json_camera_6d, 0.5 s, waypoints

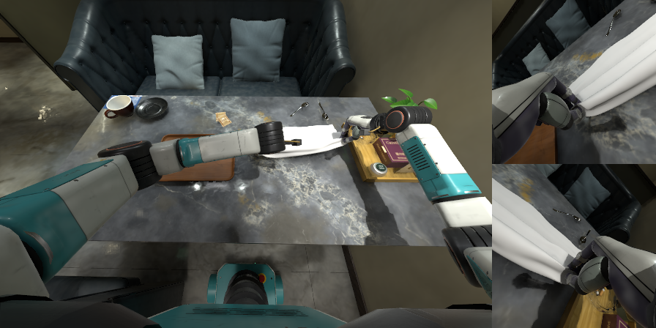R 397 -103 657, -1 53 85, -16 -84 52, 0, tips 16 40 121, 24 56 121, 6 55 123, -8 29 64, -17 31 57. L 56 -56 626, 0 51 86, 16 85 -51, 0, tips 18 -43 120, 24 -56 122, 6 -53 122, -8 -29 64, -17 -31 57. Camera 563, 0 -53 -85
{"right": {"position": [0.397, -0.103, 0.657], "rotation": [-0.987, 0.134, -0.092, -0.162, -0.839, 0.519], "gripper": 0.000, "thumb": [0.016, 0.040, 0.121], "index": [0.024, 0.056, 0.121], "middle": [0.006, 0.055, 0.123], "ring": [-0.008, 0.029, 0.064], "little": [-0.017, 0.031, 0.057]}, "left": {"position": [0.056, -0.056, 0.626], "rotation": [0.987, -0.137, 0.085, 0.161, 0.846, -0.508], "gripper": 0.000, "thumb": [0.018, -0.043, 0.120], "index": [0.024, -0.056, 0.122], "middle": [0.006, -0.053, 0.122], "ring": [-0.008, -0.029, 0.064], "little": [-0.017, -0.031, 0.057]}}

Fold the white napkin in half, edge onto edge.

{"right": {"position": [0.397, -0.166, 0.614], "rotation": [-0.985, 0.149, -0.091, -0.175, -0.837, 0.519], "gripper": 0.000, "thumb": [0.016, 0.052, 0.117], "index": [0.023, 0.050, 0.120], "middle": [0.005, 0.049, 0.120], "ring": [-0.008, 0.029, 0.063], "little": [-0.016, 0.031, 0.057]}, "left": {"position": [0.056, -0.140, 0.584], "rotation": [0.985, -0.145, 0.092, 0.172, 0.840, -0.514], "gripper": 0.000, "thumb": [0.017, -0.052, 0.117], "index": [0.022, -0.049, 0.120], "middle": [0.006, -0.047, 0.120], "ring": [-0.008, -0.029, 0.063], "little": [-0.017, -0.031, 0.057]}}
